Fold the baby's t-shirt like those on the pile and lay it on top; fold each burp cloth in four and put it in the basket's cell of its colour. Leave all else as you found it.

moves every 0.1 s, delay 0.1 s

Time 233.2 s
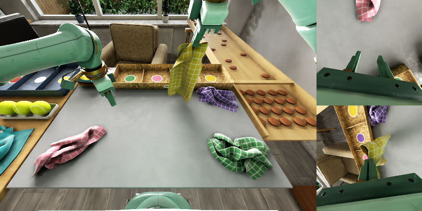C552 R533537347501592539500539408002e590520298 L452583323500600500437500578046e390535287 E500552

hold
hold
hold
hold
R497499501
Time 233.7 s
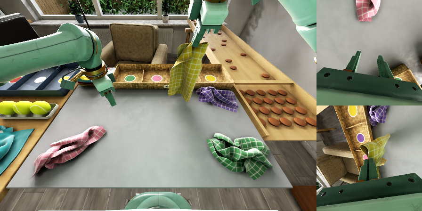C552 R533537347501592539500539408002e590520298 L452583323500600500437500578046e390535287 E500552

R482500506497500500500 L499499498500502500500
R466501511494499500500 L498499497500504500500
R458502512494499500500 L497498496500507500500
R460502510494500500500e455499508 L497498495500508500500
R466503506494500500500 L497497495500509500500
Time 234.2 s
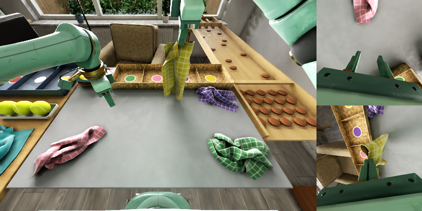C552 R519538351501595531500531405002e578518301 L451583322500600500443500582046e390535286 E500552

R470505504494500500500 L497497495500509500500
R474505502495500500500 L497498494499509500500
R477506499494500501500 L497498494500509500500
R481511495494500501500 L496497495500509500500
R484518492495500500500 L496497495500509500500
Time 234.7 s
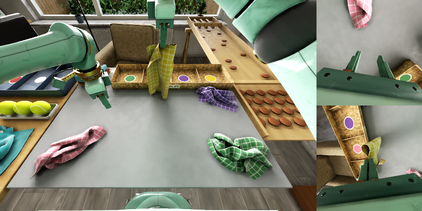C552 R505541353500598519500519402002e559518302 L450582320500600500457500590046e387536285 E500552

R487523489495500500500 L497498495500508500500
R491524486495500500500 L497498494500508500500
R496522483495500500500 L497498494499509500500
R499518481496500500500 L497498495499509500500
R500516480496500500500 L498498496500507500500
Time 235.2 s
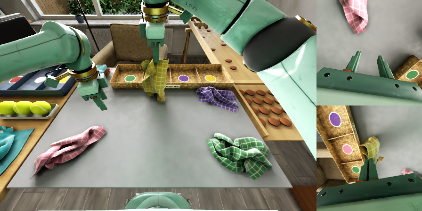C551 R500553347501599511499511401002e557523303 L447581317500600499472501596046e385536283 E500552

R500515479496500500500 L498498497500504500500
R500515477496500500500 L499498498500502500500
R500515475496500500500 L500499499
R500514474496500500500e510509501
R500513474496500500500
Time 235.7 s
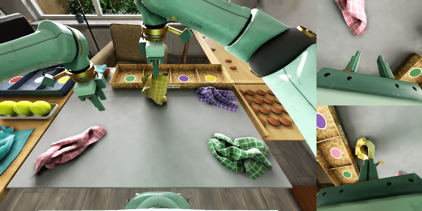C552 R500561335501600505499505400002e563526304 L447581316501600499478501597046e385536282 E500552

R500514475496499500500
R500514476496499500500
R501515476496500500500
R501515475496500500500
R500515475496500500500
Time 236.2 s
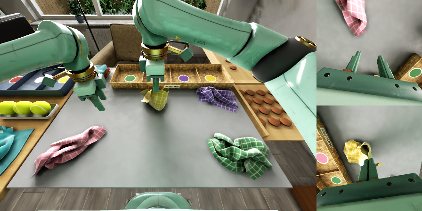C551 R500569322500600499500499400002e567530304 L447581316501600499478501597046e385536282 E500552

R500515476496500500500
R500515475496500500500e504513500
R501515475496500500500
R500515475496500500500
R500515475496500500500
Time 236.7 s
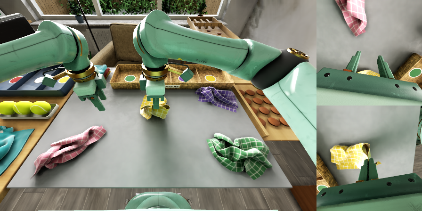C551 R500578310500600493500493400002e570536304 L447581316501600499478501597046e385536282 E500552

R500515476497500500500
R500515476496500500500
R500515476496500500500
R500515477496500500500
R500514477496500500500e500516499
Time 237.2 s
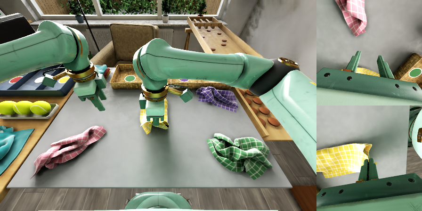C551 R500586297500599487500487401002e571541304 L447581316500600499478501597046e385536282 E500552

R500513477496500500500
R500513477496500500500
R501512479496500500500
R500507487
R500503495
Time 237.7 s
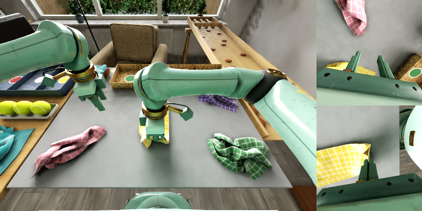C551 R500593286500598480500480402002e571548304 L447581316500600499478501597046e385536282 E500552

R500500499
hold
hold
hold
L502500502500505500500
L505500506500509500505
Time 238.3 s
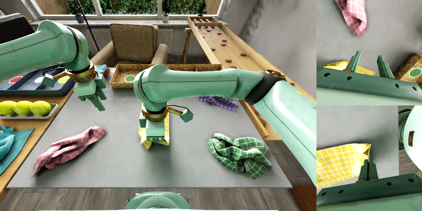C551 R500593286500598480500480402002e571549304 L447581316500600499478501598046e385536282 E500552

L508500510500514500500
L509500511500517500500
L510501511501519500500
L511501511501519499500
L512502510500519500500
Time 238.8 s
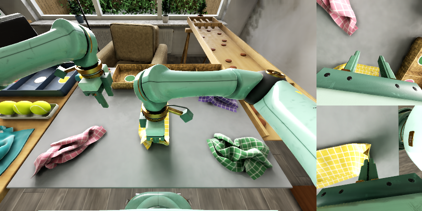C551 R500593286500598480500480402002e571549304 L451581322501600499507501600051e389538286 E500552

L512502510500518500500
L513503510501519500500
L513503509501519500504
L514504508500519500500
L514504507500518500500e514512508
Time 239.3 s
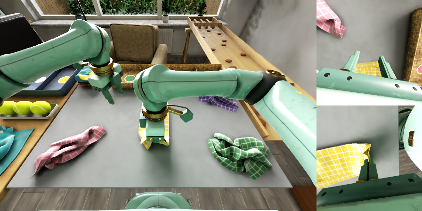C551 R500593286500598480500480402002e571549304 L457583327500600499540501592055e396542292 E500552

L514504506501518500500
L515504505501519499500
L515505504500519499500
L515506504500519500500
L515506503501519500500
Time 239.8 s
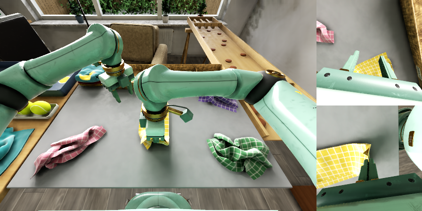C551 R500593286500598480500480402002e571549304 L465586331501600498568501573055e404547296 E500552

L516505502501518500500
L516506500501518500500
L516507500500519500500
L517508500500519499500
L518509499500519499500e517517503
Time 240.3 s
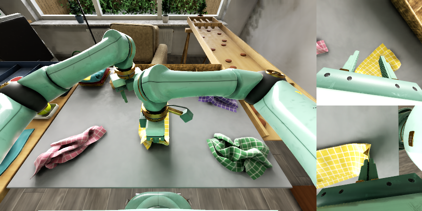C551 R500593286500598480500480402002e571549304 L473589332500600499589501545055e412552298 E500552

L519511499501518499500
L520512499501518499500
L521513498501519500500
L521513498501519500500
L517511498500515500500
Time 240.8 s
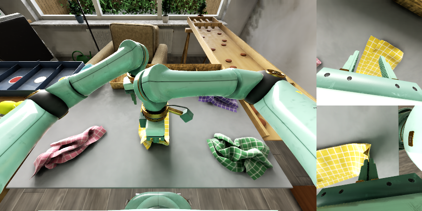C551 R500593286500598480500480402002e571548304 L484595332501600499599499513055e421561299 E500552

L511508499500510499500
L506503499
L502501499
hold
L500500500500500500500
L500499500
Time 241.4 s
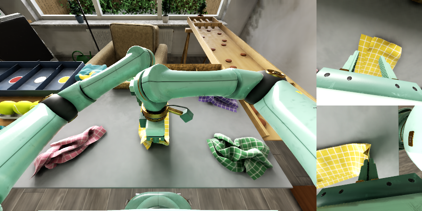C551 R500593286500598480500480402002e571549304 L488598331501600499600499501055e426565299 E500552

hold
L500502499
L500506499
L500511499
L500513499
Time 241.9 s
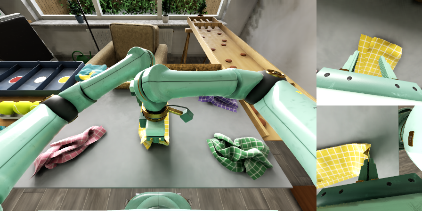C551 R500593286500598480500480402002e571549304 L488600331501600499600499500055e426566299 E500552

L500514499e503515493
L500513500
L500511499
L500508499500500500496
L499504500
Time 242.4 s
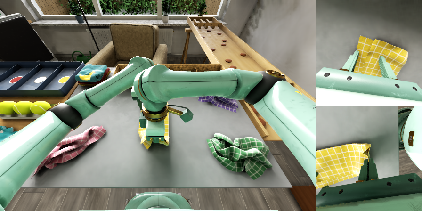C551 R500593286500598480500480402002e571549304 L488607331501600499600499501055e428572296 E500552

L498501500501500500496
L497500499
L497500499500500500494
L497500499
L497500500500500500496
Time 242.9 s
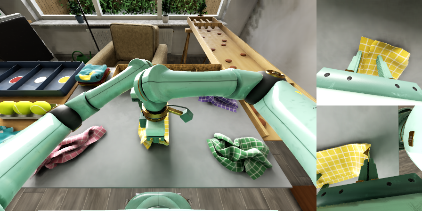C551 R500593286500598480500480402002e571549304 L487608331501600499600499500041e427573295 E500552

L497501500
L497501500500500500496
L497501499
hold
L498501499
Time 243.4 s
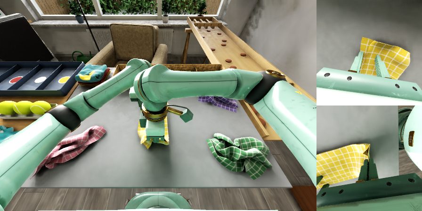C551 R500593286500598480500480402002e571549304 L485608332501600499600499500033e426573295 E500552

hold
hold
L500501500500500500504
L500501500500500500495
L499501500
